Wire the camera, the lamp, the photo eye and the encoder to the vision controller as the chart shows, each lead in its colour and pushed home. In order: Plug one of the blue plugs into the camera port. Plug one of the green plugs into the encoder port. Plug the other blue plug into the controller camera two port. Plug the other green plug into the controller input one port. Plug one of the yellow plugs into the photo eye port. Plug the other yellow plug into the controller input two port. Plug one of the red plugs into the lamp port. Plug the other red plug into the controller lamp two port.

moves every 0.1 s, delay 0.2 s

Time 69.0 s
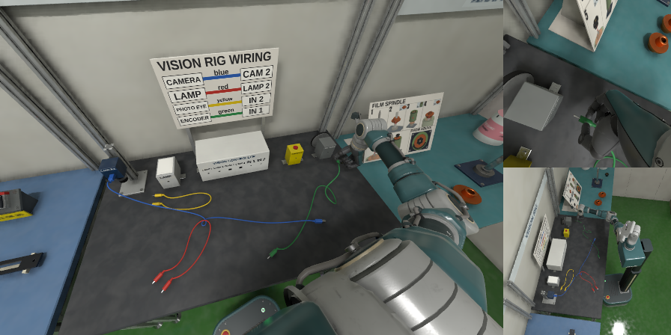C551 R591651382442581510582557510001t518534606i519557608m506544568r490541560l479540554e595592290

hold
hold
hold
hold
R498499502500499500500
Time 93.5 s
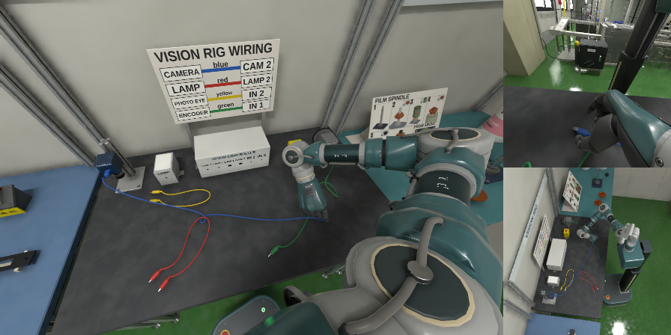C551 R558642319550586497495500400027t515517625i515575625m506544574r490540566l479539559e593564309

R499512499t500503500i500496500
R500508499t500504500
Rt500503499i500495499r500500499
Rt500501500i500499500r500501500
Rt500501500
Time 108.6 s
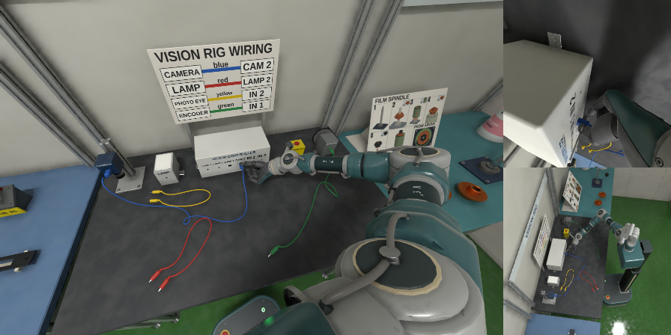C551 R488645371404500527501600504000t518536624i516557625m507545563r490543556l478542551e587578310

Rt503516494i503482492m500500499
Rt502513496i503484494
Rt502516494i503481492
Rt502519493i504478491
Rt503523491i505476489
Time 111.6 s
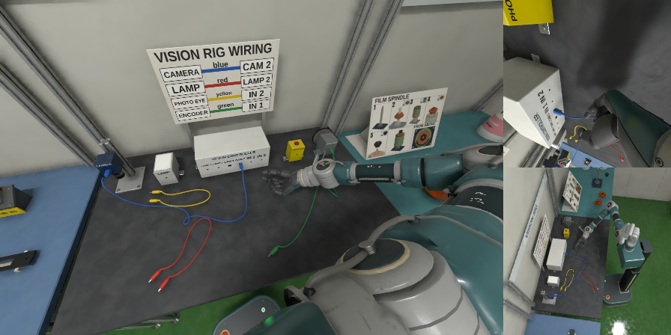C551 R511636350404500528501600504010t515529625i515565625m506543574r490540566l478539559e605559293

R503498488
hold
hold
hold
hold
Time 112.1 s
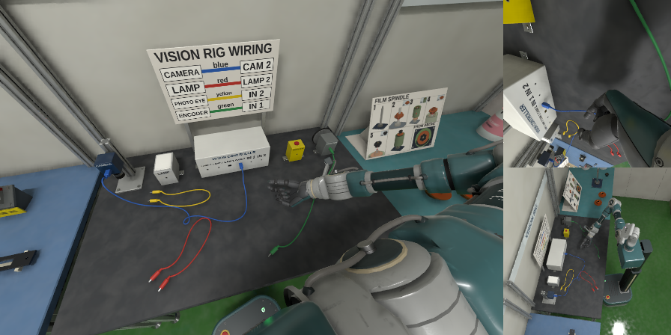C551 R515635340404500527501600504010t515529625i515565625m506543574r490540566l478539560e607552290

R499499499
R499495499e501496499
R499487499e501489499
R500479499e501480499
R500473499e501475499
R499472499e501473499
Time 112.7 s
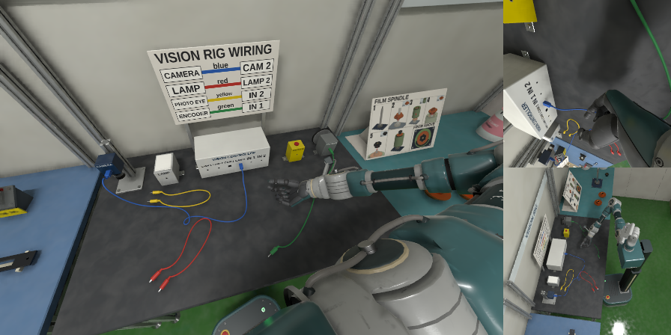C551 R515634340404500527501600504010t515529625i515565625m506543574r490540566l478539560e607551290

R499473499e500475499
R499480499e500480500
R499483499e501482500
R499481499e500482500
R499483499e500483501
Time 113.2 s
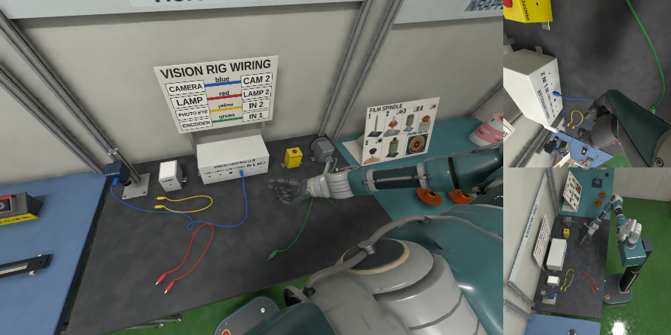C551 R515632340404500527501600504010t515529625i515565625m506543574r490540566l478539560e607550289

R499491499
hold
R500500499
hold
hold
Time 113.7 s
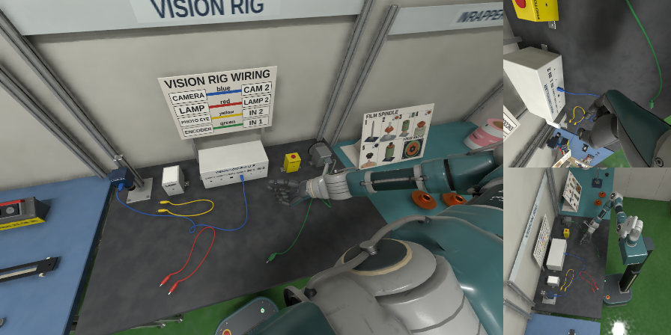C551 R515634341404500527501600504010t515529625i515565625m506543574r490540566l478539560e607552290

hold
hold
R499500499498501500500
R499501499497503500500
R500502498495504501500
R500502498493505501500
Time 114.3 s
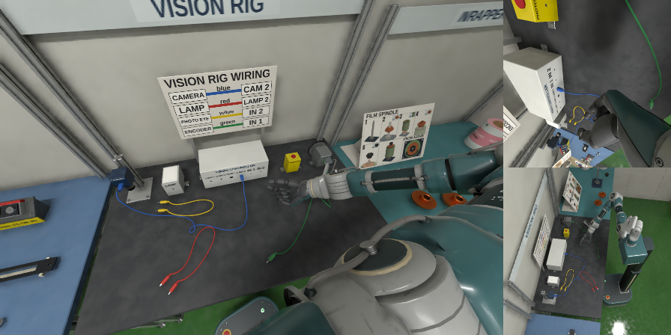C551 R515634340404500528501600503010t515529625i515565625m506543574r490540566l478539560e607552290

R500503498491507501500
R500505497490509502500
R500506497488510502500
R500506497486511502500
R500508496485513503500
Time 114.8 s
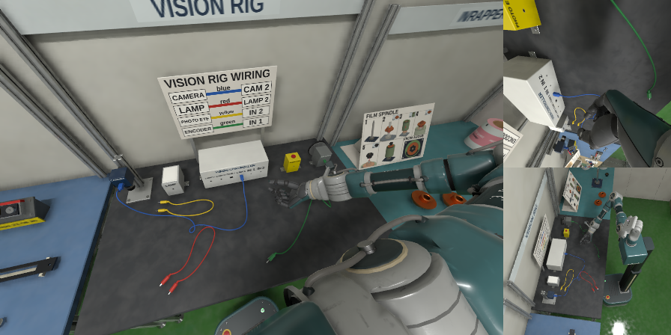C551 R515636340408503538499599489010t515529625i515565625m506543574r490540566l478539560e607552290

R501509495484515503500
R501509495482516503500
R502510493481517504500
R501510492480518504500
R502510492479519504500
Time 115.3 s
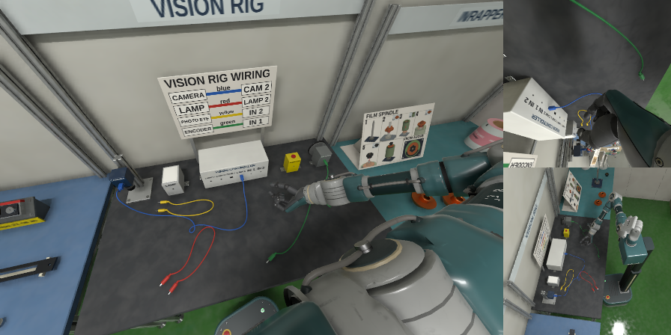C551 R516641340419512558488592463010t515529625i515565625m506543574r490540566l478539560e606553291

R503512490478520504500
R503512490478522505500
R502511488477523505500
R502511487477524505500
R502511485477525505500
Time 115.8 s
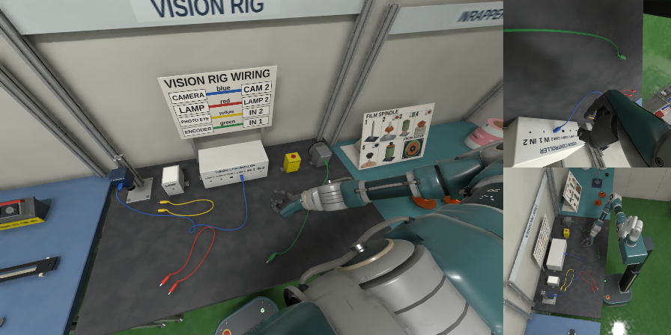C551 R519648336442532575463571440010t515529625i515565625m506543574r490540566l478539560e606555292

R502511484477526506500
R501510483477527507500
R500510482477527507500
R500509482477528506500
R499507482477528506500
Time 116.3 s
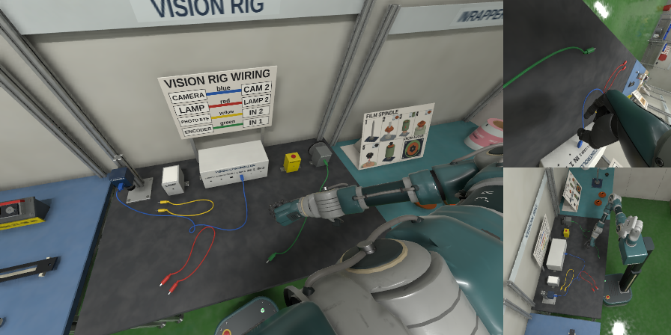C551 R521655329471560574429539441010t515529625i515565625m506543574r490540566l478539560e606557292

R498506482478527507500
R497505482479527507500
R496505482479527507500
R495503483479527507500
R495502484480526507500
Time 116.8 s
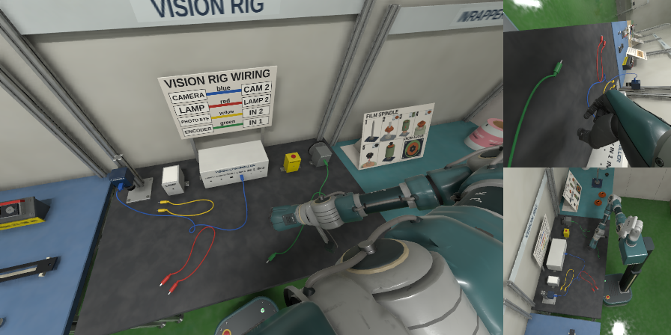C551 R522660320495585553404511473010t515529625i515565625m506543574r490540566l478539560e605559292

R495501485482525507500
R494501486483524507500
R493500487483523507500
R493499489484522506500
R494499489486521506500
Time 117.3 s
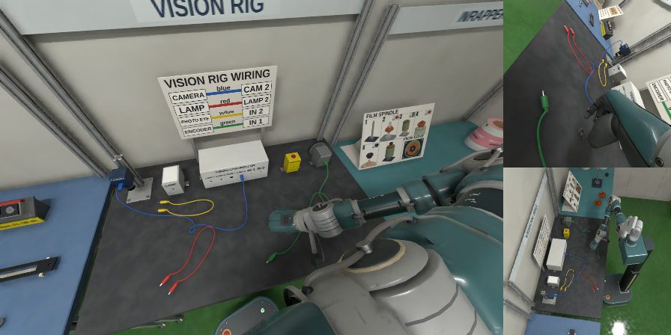C551 R520662311500598521402496518010t515529625i515565625m506543574r490540566l478539560e605561293

R494498490487520506500
R494498491488518506500
R494498493489516505500
R495499494491515504500
R495498495492513504500
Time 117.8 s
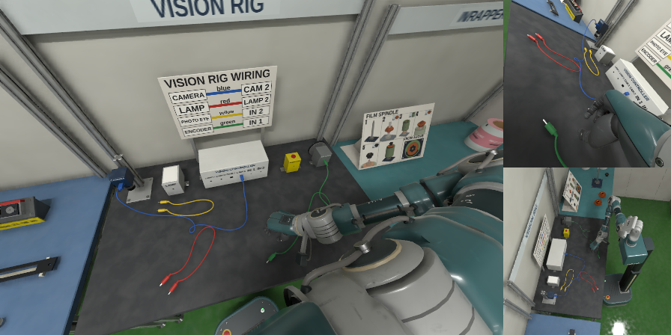C551 R516661305492600497416495554010t515529625i515565625m506543574r490540566l478539560e605562293

R496498495493511504500
R496498496494509503500
R497499497495507502500
R497499498497505502500
R498499498499503501500
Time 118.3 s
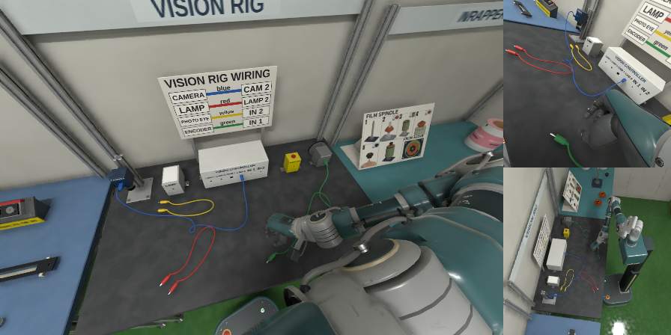C551 R514661302483597485430499572010t515529625i515565625m506543574r490540566l478539560e605563293

hold
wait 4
R499500500
hold
R499500500
hold
